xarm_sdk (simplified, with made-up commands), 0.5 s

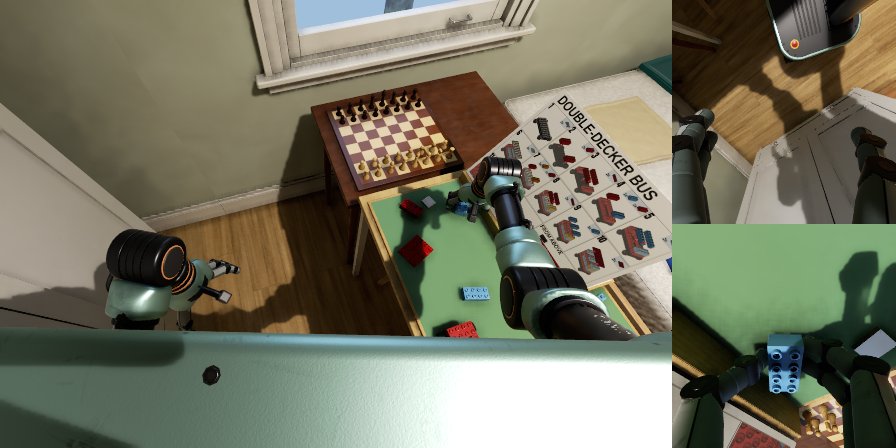R 581 -364 36, 19 -5 -98, 26 96 0, 26, tips 0 -21 145, 12 24 146, -12 21 147. L 259 257 196, 0 0 -100, -93 36 0, 126, tips 0 75 145, 12 -74 147, -12 -74 147. Base. Camera 117 1 816, 46 1 -89, 2 -100 0
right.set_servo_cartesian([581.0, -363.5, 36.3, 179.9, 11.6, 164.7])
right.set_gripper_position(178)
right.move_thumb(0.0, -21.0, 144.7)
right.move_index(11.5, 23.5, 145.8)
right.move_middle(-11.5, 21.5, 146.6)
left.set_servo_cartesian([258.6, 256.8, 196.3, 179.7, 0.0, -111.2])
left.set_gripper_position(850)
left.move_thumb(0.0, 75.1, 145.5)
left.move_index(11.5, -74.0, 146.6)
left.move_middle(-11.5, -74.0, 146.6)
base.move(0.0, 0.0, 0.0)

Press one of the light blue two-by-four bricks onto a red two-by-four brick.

right.set_servo_cartesian([537.7, -353.2, 38.9, 179.9, 11.5, 164.7])
right.set_gripper_position(77)
right.move_thumb(0.0, -11.0, 141.7)
right.move_index(11.5, 16.5, 144.8)
right.move_middle(-11.5, 9.4, 143.6)
left.set_servo_cartesian([258.1, 257.1, 196.4, 179.7, 0.0, -111.2])
